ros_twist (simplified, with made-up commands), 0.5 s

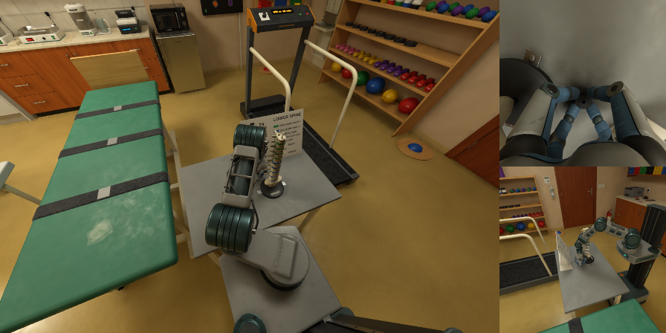R 545 -123 19, 0 0 -100, 96 -27 0, 24, tips 0 -21 157, 22 0 157, 0 22 157, -20 0 157. Base. Head -22 52. Camera 10 135 855, 58 -23 -78, -37 -93 0

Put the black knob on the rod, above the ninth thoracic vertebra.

twist: {linear: {x: 0.002, y: 0.003, z: 0.036}, angular: {x: 0.00, y: 0.00, z: 0.00}}
gripper: {position: 0.009}
thumb: {thumb_x: 0.000, thumb_y: 0.000, thumb_z: 0.000}
index: {index_x: 0.000, index_y: 0.000, index_z: 0.000}
middle: {middle_x: 0.000, middle_y: 0.000, middle_z: 0.000}
ring: {ring_x: 0.000, ring_y: 0.000, ring_z: 0.000}
cmd_vel: {linear: {x: 0.000, y: 0.000}, angular: {z: 0.000}}
head: {pan: 0.00, tilt: 0.00}
